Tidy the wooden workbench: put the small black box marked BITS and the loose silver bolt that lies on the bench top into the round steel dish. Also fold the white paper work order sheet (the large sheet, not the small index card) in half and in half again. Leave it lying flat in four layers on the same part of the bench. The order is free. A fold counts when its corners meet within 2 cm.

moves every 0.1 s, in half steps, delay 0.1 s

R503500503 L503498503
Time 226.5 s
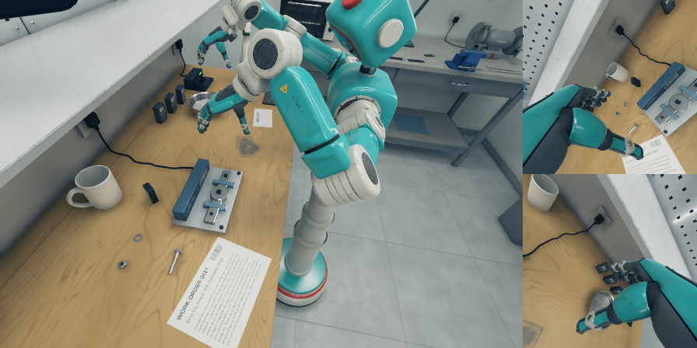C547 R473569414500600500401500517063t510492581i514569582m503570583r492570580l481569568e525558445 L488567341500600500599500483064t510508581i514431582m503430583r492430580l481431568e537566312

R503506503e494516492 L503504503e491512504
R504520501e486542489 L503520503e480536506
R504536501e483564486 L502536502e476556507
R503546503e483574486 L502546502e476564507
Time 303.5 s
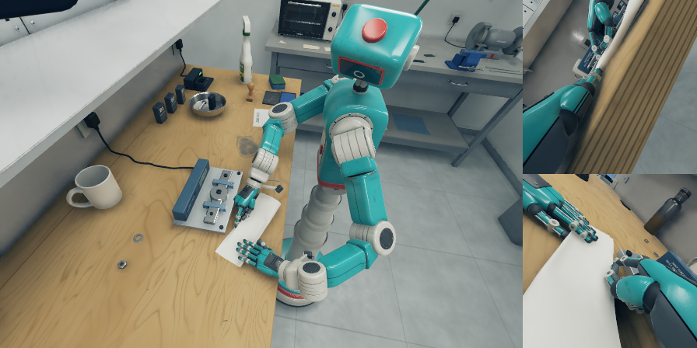C547 R499643342509593465422484439000t522552562i519572580m504526542r493525539l486525536e525611417 L508651314465591521576541449020t536431549i517405563m503398567r489404564l474419556e577630323

Lt499500501m500502502
Lt498500501i501501501
Ri497493502 Lt497500500m500502502
Li501500500
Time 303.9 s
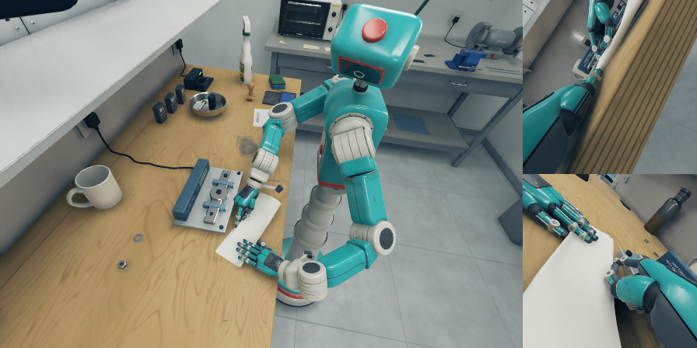C547 R499643342509593465422484439000t522552562i519572580m504526542r493525539l486525536e525611417 L508651314465591521576541449020t536432549i518405564m503398567r489404564l474419556e576630323

Lt497499500m500502502
Lt498499500
Lt499499500
Li500501500
Li500501500m500503503
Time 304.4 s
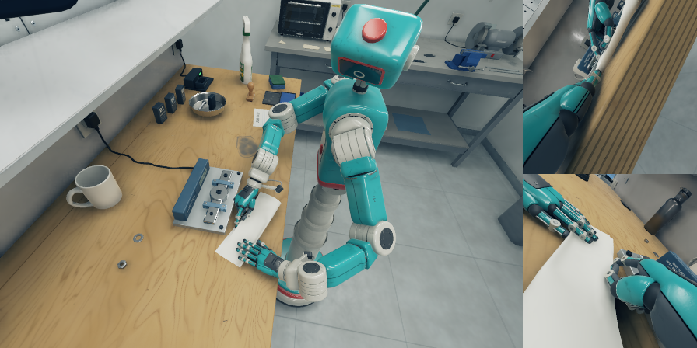C547 R499643342509593465423484439000t522552562i519572580m504526542r493525539l486525536e525611417 L508651314465591521576541449020t534431549i518404563m503398567r489404564l474419556e576630323

Lt499500500i500501499
Li500500499
Li501500498
Li501499497
Li501499496
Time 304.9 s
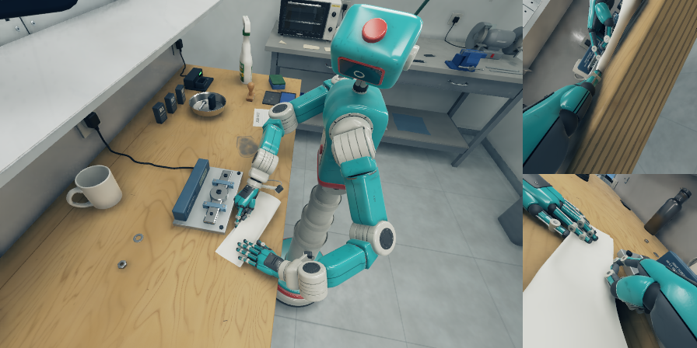C547 R499643342509593465423484439000t522552562i519573580m504526542r493525539l486525536e525611417 L508651314465591521576541449020t534431549i518405564m503399567r489404564l474419556e576630323

Li501498495
Li500499497m500503504
Li499501502
Ri498493503 Li499503504
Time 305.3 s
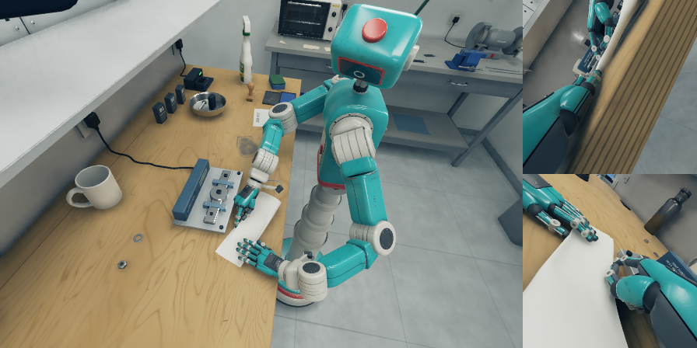C547 R499643342509593465423484439000t522552562i519573580m504526542r493525539l486525536e525611417 L508651314465591521576541449021t534431549i518403560m503398567r489404564l474419556e577630323

Li499502504m501503504
hold
Ri498494502 Lt501500500
Lt502500500
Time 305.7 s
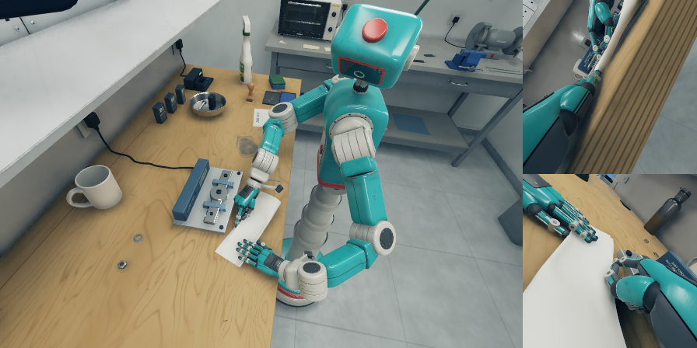C547 R499643342509593464422484439000t522552562i519573580m504526542r493525539l486525536e525611417 L508651314464591521576541449020t535431549i517405564m503398567r489404564l474419556e576630323

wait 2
Lt501500500m501503503
Li500501501m501503502
hold
Lm500503502
Ri498494501 Lm500503502
Lm500503502
Lm500503501
R502500503i498493502 Lm500502500
R501492504i498494502 Lm500501499
